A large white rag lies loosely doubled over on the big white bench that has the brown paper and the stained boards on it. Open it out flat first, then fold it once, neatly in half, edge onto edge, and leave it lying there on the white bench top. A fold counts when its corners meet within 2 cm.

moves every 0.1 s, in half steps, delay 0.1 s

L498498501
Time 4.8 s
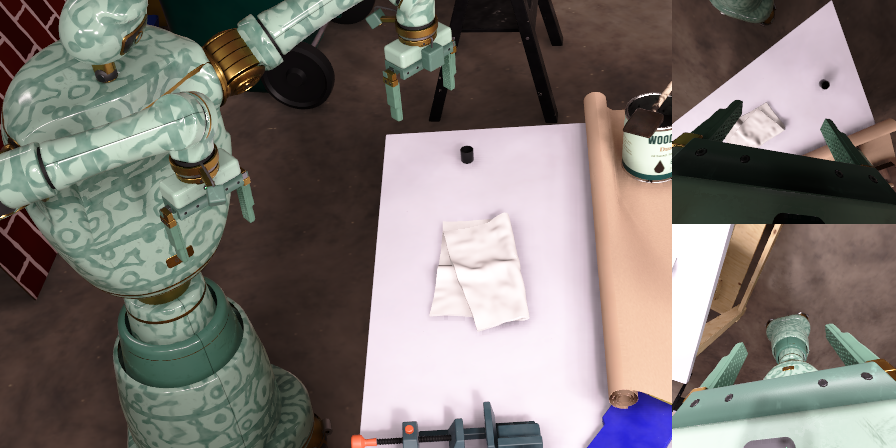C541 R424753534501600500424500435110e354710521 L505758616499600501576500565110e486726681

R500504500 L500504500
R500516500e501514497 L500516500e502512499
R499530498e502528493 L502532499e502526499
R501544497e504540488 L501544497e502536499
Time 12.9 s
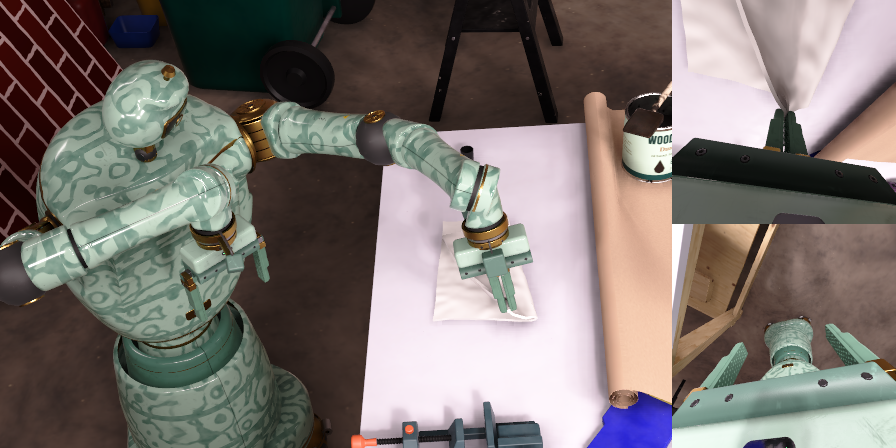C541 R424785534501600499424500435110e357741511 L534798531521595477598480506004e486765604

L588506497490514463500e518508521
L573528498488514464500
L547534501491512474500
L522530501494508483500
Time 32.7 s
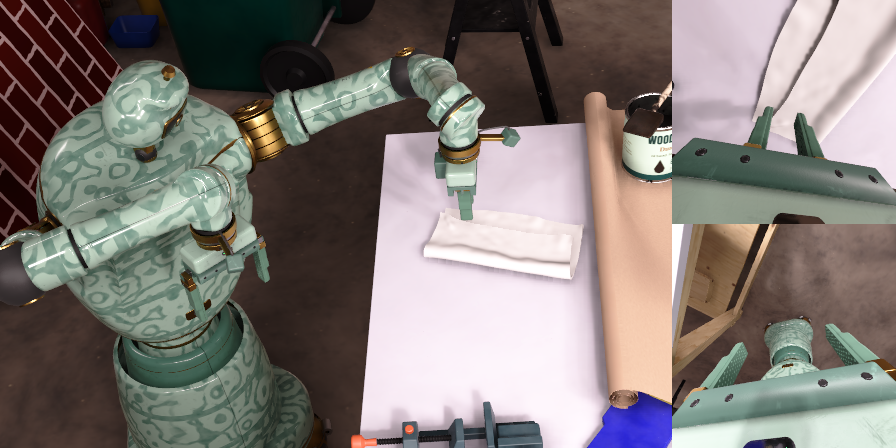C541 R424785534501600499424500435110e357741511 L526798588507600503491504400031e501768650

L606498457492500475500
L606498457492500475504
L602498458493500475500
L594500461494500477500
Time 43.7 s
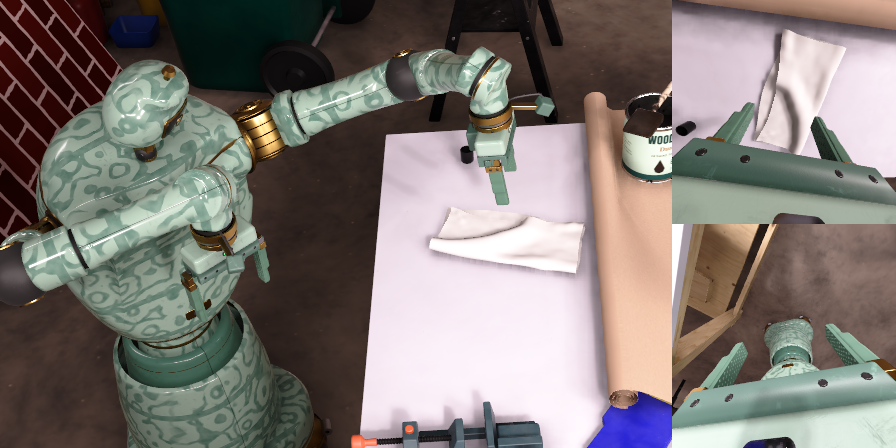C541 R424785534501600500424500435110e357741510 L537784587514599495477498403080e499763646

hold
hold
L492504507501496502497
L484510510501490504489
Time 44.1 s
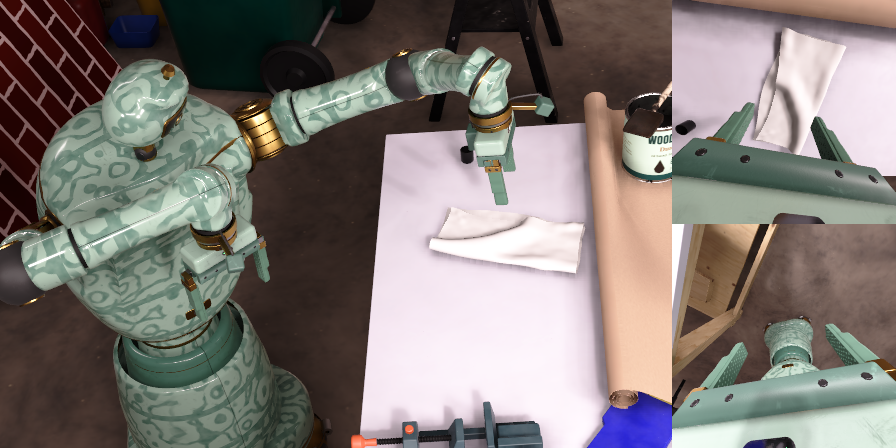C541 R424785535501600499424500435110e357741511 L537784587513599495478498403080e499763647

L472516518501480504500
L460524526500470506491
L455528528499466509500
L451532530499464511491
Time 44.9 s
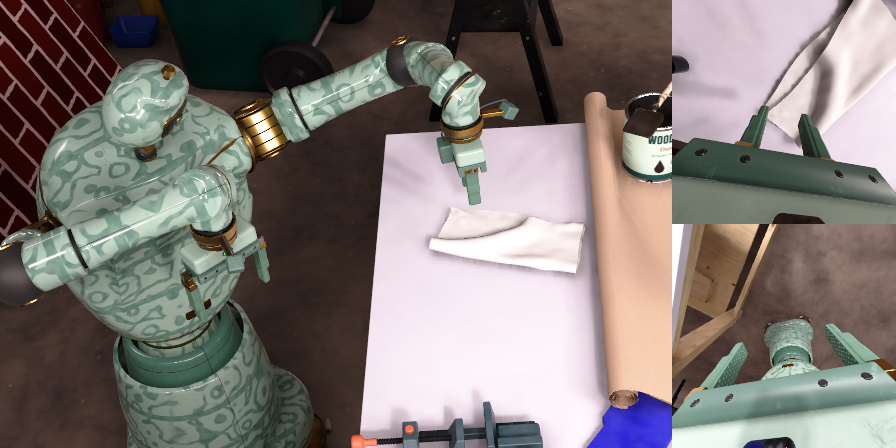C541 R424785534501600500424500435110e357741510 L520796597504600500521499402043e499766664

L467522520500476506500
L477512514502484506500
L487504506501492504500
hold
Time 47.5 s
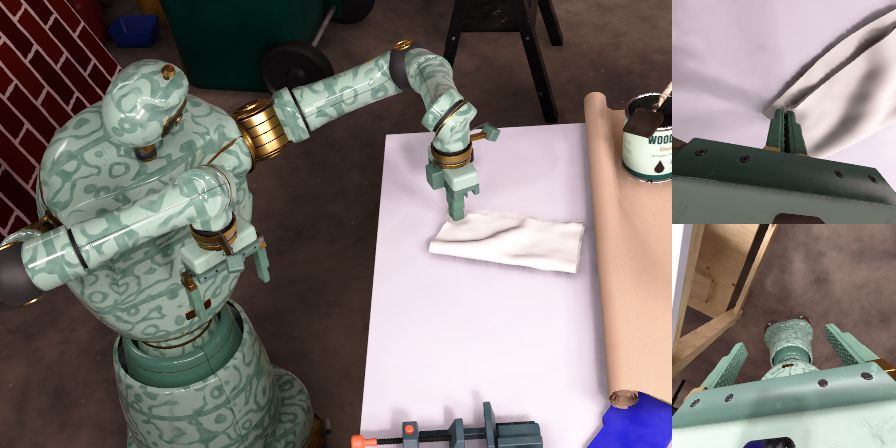C541 R424785534501600499424500435110e357741510 L515808597500600500537500407003e499770665

L497478503
L493468504503494501500
L490466508507488502500
L488484508507488502500
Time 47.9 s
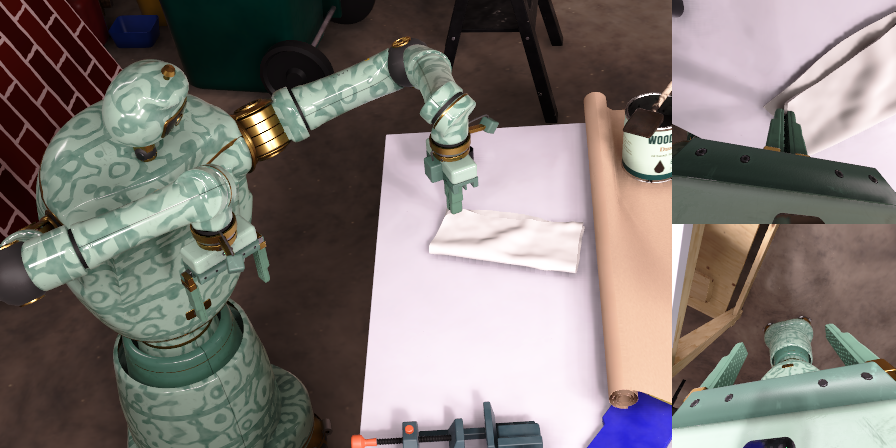C541 R424785534501600499424500435110e357741510 L514802598499600502541503409003e499767664

L489504510505490502500
L494516508
L498518507
hold
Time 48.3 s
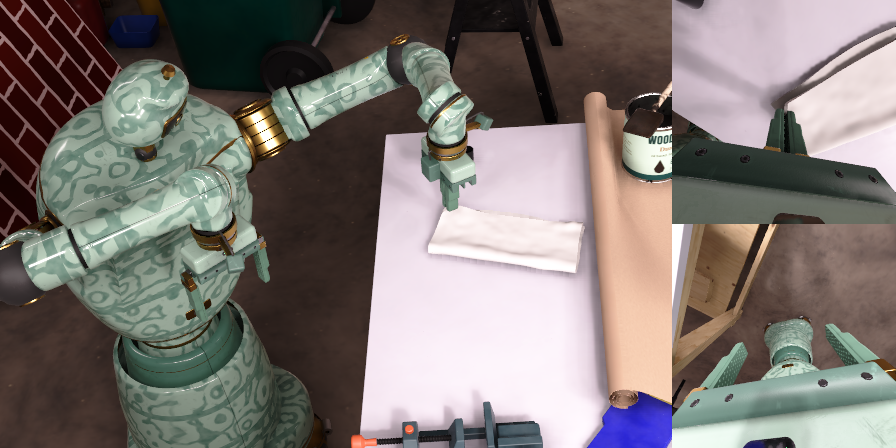C541 R424785535501600499424500435110e357741510 L513804599498600504545505411003e499767665

L498502501
hold
hold
L501506504
L500514506
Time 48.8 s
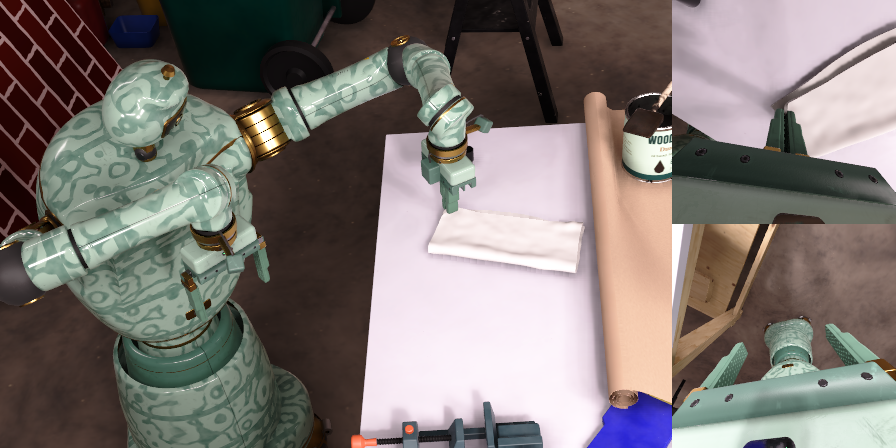C541 R424785534501600499424500435110e357741510 L513805599498600504545505411003e499768665

L499516504
L499512503500500500509
L498506505
L495502510500500500512
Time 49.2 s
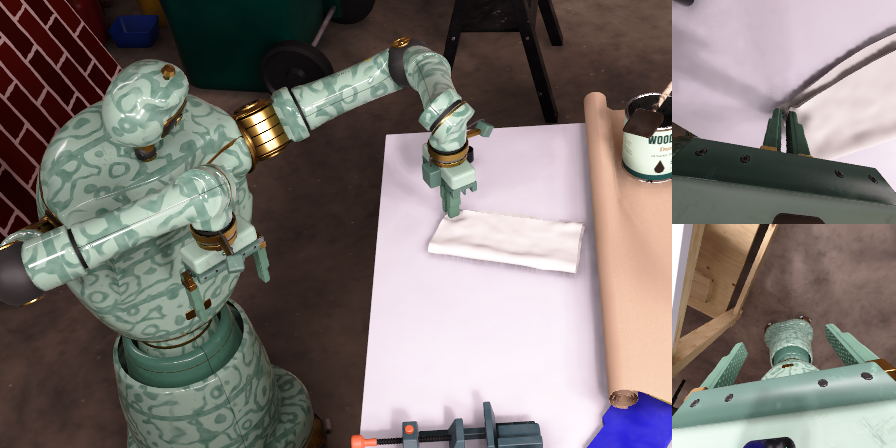C541 R424785534501600499424500435110e357741510 L513808600498600504544505411012e499770667

L494500513
L495500510
L496494508
L499484504
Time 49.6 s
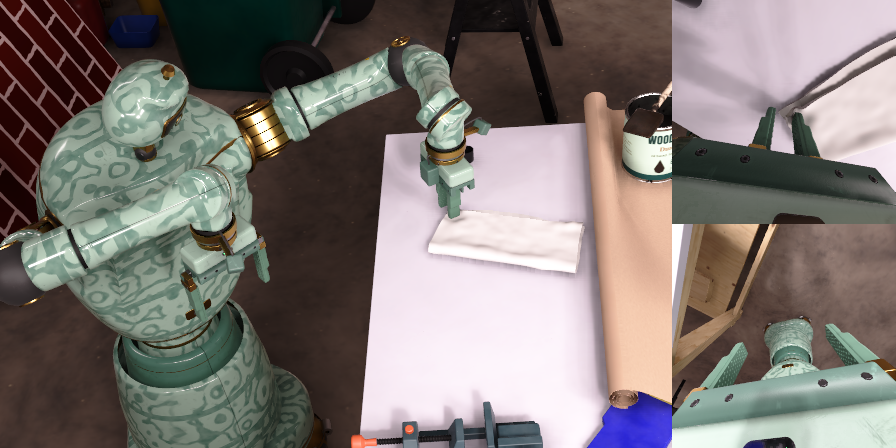C541 R424785534501600500424500435110e357741510 L512808602498600504544505411024e498770669

L504470499
L509454495499500496519
L522442490497500484500
L533434486493500475529
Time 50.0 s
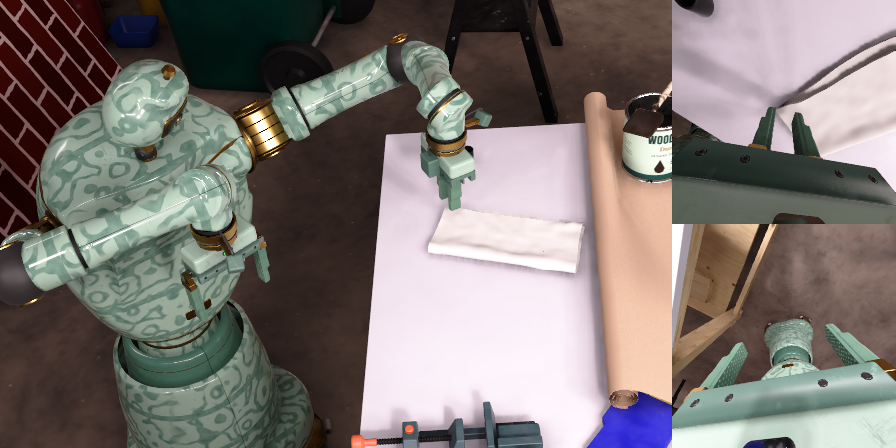C541 R424785534501600499424500435110e357741510 L513802602498600504545504411032e498767667

L540430482490500470500
L542430479490500470514
L540434482492500471500
L537440483493500473505
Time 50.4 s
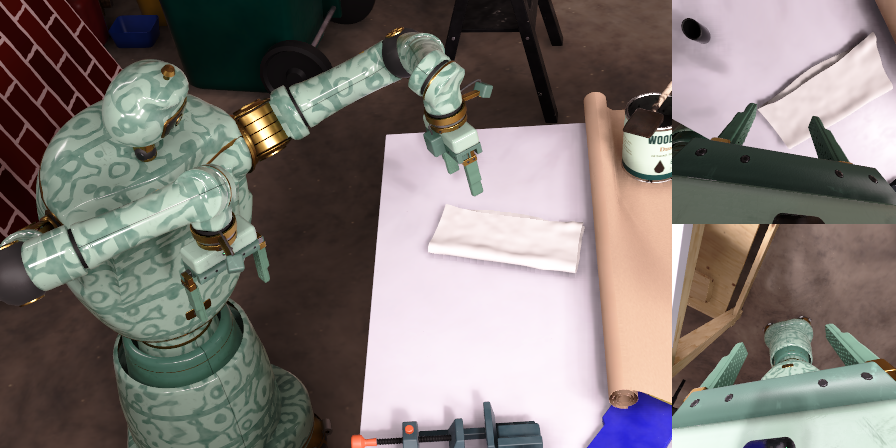C541 R424785534501600499424500435110e357741511 L521788598518598498544490411075e497762664

L528456488493500481500
L517472494496500489500
L508486497497500492500
hold
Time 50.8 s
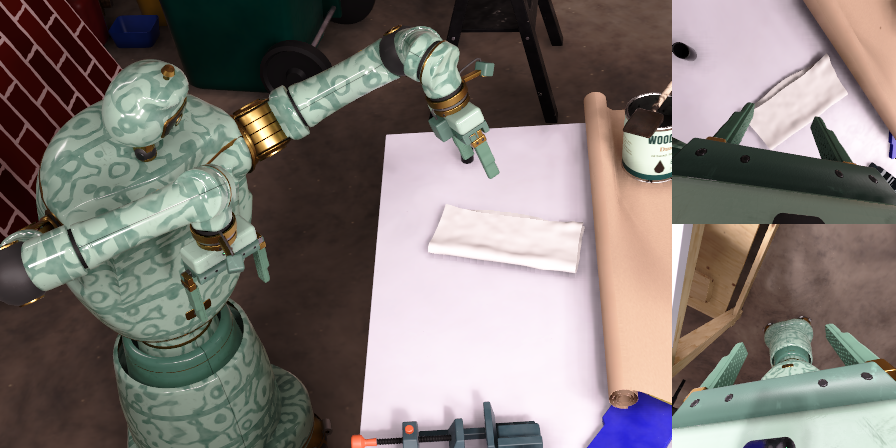C541 R424785534501600499424500435110e357741510 L528778595532594493542479411080e497759662

hold
hold
hold
hold
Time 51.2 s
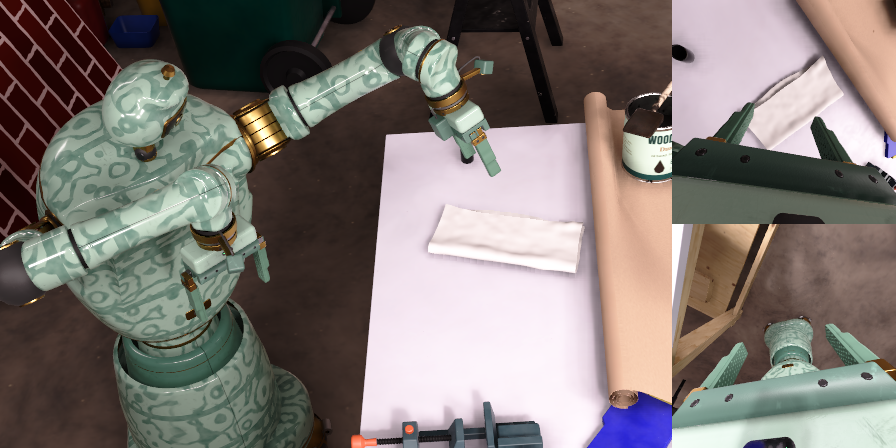C541 R424785534501600499424500435110e357741510 L528778595533594493541479412080e497759662

hold
hold
hold
hold
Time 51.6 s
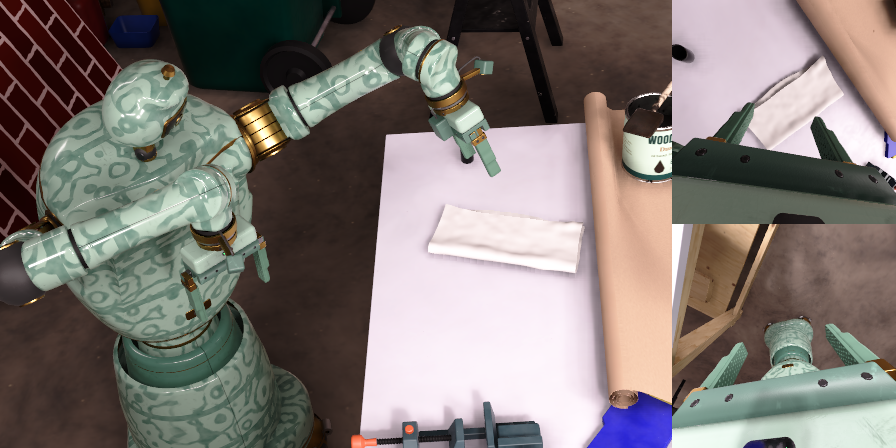C541 R424785534501600499424500435110e357741510 L528778595533594493541479411080e497759662

hold
hold
hold
hold
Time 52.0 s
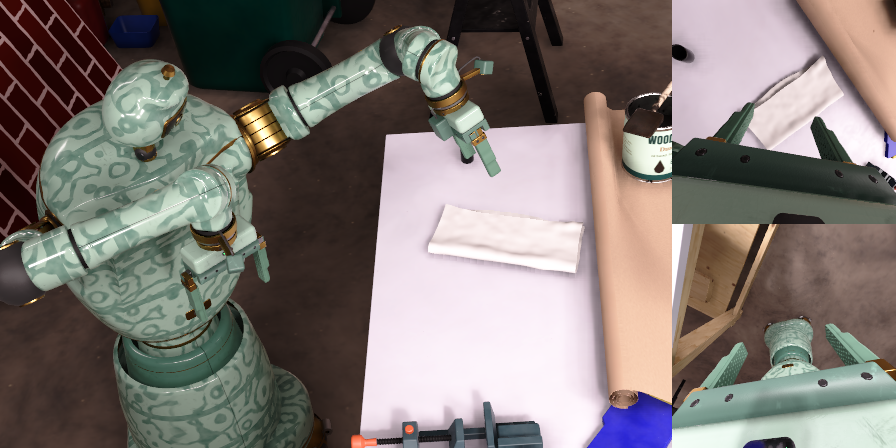C541 R424785534501600499424500435110e357741510 L528778595533594493541479411080e497759662

done
